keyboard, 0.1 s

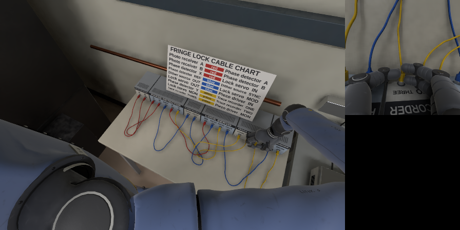R 404 967 399, -14 99 7, -89 -16 42, 2, tips 0 -15 158, 15 6 160, -15 13 160. Base. Camera 1001, -6 84 54, 100 7 0

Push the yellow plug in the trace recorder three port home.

> x2
